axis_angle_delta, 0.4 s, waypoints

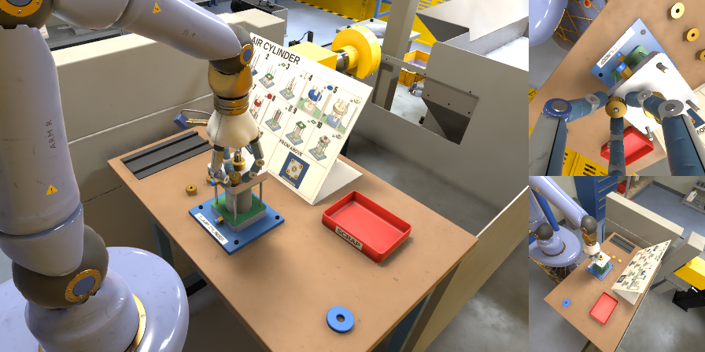R 395 31 164, 0 0 -100, 99 16 0, 26, tips 0 -21 146, 17 10 147, -19 11 146. Base. Camera 1 -407 646, 57 52 -64, 69 -72 3

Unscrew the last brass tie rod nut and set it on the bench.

position: 0.0 0.0 0.1; rotation: 0.00 0.00 1.00 5.5; gripper: 0.5; thumb: 0.0 1.5 -0.6; index: -1.9 -1.1 -1.1; middle: 2.0 -1.2 -1.1
base: 0.0 0.0 0.0
